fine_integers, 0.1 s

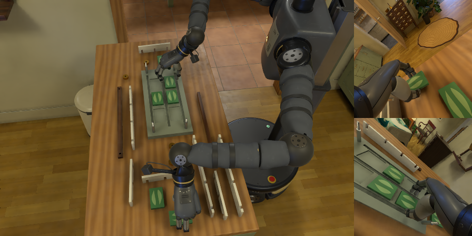R 522 119 52, 1 0 -100, 96 28 1, 48, tips 15 15 124, 24 78 126, 6 78 125, -10 40 66, -22 39 60. L 396 701 33, 0 0 -100, 26 -96 0, 40, tips 15 -20 124, 24 -74 125, 6 -75 126, -11 -42 56, -22 -42 51. Base. Camera 365 1006 930, 9 -61 -79, -99 -14 0
52240,11897,5239,18817,25034,156,4770,1474,1542,12441,2407,7846,12556,614,7780,12527,-1012,4004,6579,-2170,3877,5976,39614,70129,3268,31115,4166,-4,3991,1494,-1960,12434,2354,-7449,12545,650,-7453,12556,-1052,-4231,5597,-2203,-4169,5078,0,0,0

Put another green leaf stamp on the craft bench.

52385,11783,3906,18786,24986,224,4769,1468,1572,12439,2403,7820,12556,610,7766,12524,-1016,3996,6581,-2147,3879,5979,39702,70055,2146,31114,4166,-7,2525,1684,-4234,11921,2240,-6288,12338,611,-6300,12256,-1074,-4254,5572,-2163,-4167,5072,0,-2,-2
